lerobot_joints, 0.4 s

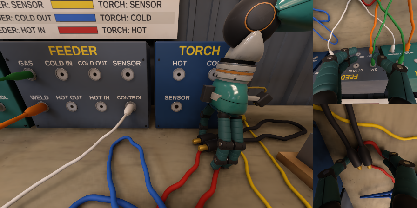R joints 90 57 -86 111 89 -69 -107, 416 -124 22, -1 9 -100, -100 0 1, 77, tips 0 -43 148, 12 48 149, -12 54 148. L joints 99 99 -67 128 106 -85 -47, 378 301 240, 21 -4 -98, 17 98 0, 34, tips 0 26 145, 12 -25 146, -12 -25 147. Torso joints 473. Base. Head 0 23. Camera 200 0 211, 92 0 -39, 0 -100 0
{"right_j1.pos": 90.2, "right_j2.pos": 56.9, "right_j3.pos": -86.4, "right_j4.pos": 111.2, "right_j5.pos": 88.5, "right_j6.pos": -69.1, "right_j7.pos": -107.2, "right_grip.pos": 61, "right_thumb_x.pos": 0.0, "right_thumb_y.pos": -43.3, "right_thumb_z.pos": 147.7, "right_index_x.pos": 11.5, "right_index_y.pos": 48.3, "right_index_z.pos": 148.8, "right_middle_x.pos": -11.5, "right_middle_y.pos": 53.6, "right_middle_z.pos": 148.0, "left_j1.pos": 98.9, "left_j2.pos": 98.8, "left_j3.pos": -66.7, "left_j4.pos": 127.6, "left_j5.pos": 105.7, "left_j6.pos": -85.0, "left_j7.pos": -46.8, "left_grip.pos": 27, "left_thumb_x.pos": 0.0, "left_thumb_y.pos": 26.3, "left_thumb_z.pos": 145.3, "left_index_x.pos": 11.5, "left_index_y.pos": -25.0, "left_index_z.pos": 146.4, "left_middle_x.pos": -11.5, "left_middle_y.pos": -25.0, "left_middle_z.pos": 146.8, "t1.pos": 472.9, "forward.pos": 0.0, "left.pos": 0.0, "turn_left.pos": 0.0, "pan.pos": 0.1, "tilt.pos": 22.8}

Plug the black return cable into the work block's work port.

{"right_j1.pos": 91.0, "right_j2.pos": 57.4, "right_j3.pos": -87.8, "right_j4.pos": 112.8, "right_j5.pos": 87.7, "right_j6.pos": -67.9, "right_j7.pos": -105.7, "right_grip.pos": 26, "right_thumb_x.pos": 0.0, "right_thumb_y.pos": -32.5, "right_thumb_z.pos": 143.1, "right_index_x.pos": 11.5, "right_index_y.pos": 34.5, "right_index_z.pos": 145.4, "right_middle_x.pos": -11.5, "right_middle_y.pos": 33.0, "right_middle_z.pos": 145.1, "left_j1.pos": 99.1, "left_j2.pos": 98.7, "left_j3.pos": -66.6, "left_j4.pos": 127.6, "left_j5.pos": 105.7, "left_j6.pos": -85.1, "left_j7.pos": -46.8, "left_grip.pos": 27, "left_thumb_x.pos": 0.0, "left_thumb_y.pos": 26.2, "left_thumb_z.pos": 145.4, "left_index_x.pos": 11.5, "left_index_y.pos": -24.5, "left_index_z.pos": 146.6, "left_middle_x.pos": -11.5, "left_middle_y.pos": -24.4, "left_middle_z.pos": 146.9, "t1.pos": 472.3, "forward.pos": 0.0, "left.pos": 0.1, "turn_left.pos": 0.0, "pan.pos": 0.1, "tilt.pos": 22.8}
